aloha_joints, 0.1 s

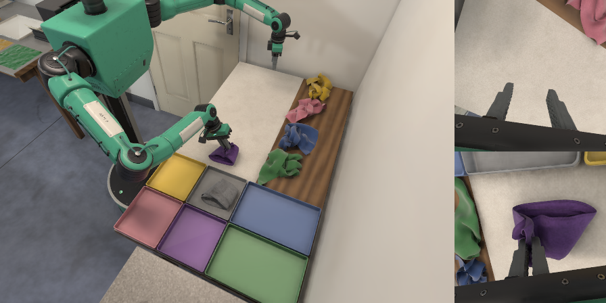R joints 69 22 -98 102 -139 74 -8, 572 -5 69, 43 6 -90, -89 -13 -43, 6. L joints 83 67 -88 86 88 -85 40, 604 504 203, -1 -1 -100, 34 -94 1, 50. Torso joints 689. Base. Camera 894 -695 1013, -26 56 -79, 91 42 0
[1.445, 1.161, -1.539, 1.501, 1.533, -1.483, 0.690, 0.45, 1.211, 0.376, -1.709, 1.786, -2.418, 1.300, -0.141, 0.06, 0.689, 0.000, 0.000, 0.000]

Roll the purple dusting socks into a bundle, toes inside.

[1.445, 1.161, -1.539, 1.501, 1.533, -1.483, 0.691, 0.45, 1.180, 0.381, -1.737, 1.814, -2.531, 1.295, -0.080, 0.06, 0.689, 0.000, 0.000, 0.000]
